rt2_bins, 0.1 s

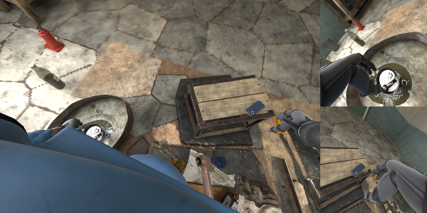R 600 -359 449, 0 0 -100, 91 -42 0, 50, tips 17 13 124, 27 80 125, 6 80 124, -13 41 66. L 233 477 248, -12 -11 -99, -47 -87 16, 42, tips 16 -18 124, 26 -76 125, 6 -76 124, -13 -40 67. Camera 293 23 965, 33 15 -93, 42 -91 0

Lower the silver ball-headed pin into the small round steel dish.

0 128 128 128 128 128 128 122 128 128 128 128 128 128 128 128 128 128 128 128 133 126 139 128 128 128 130 128 128 128 128 129 128 128 128 128 128 128 128
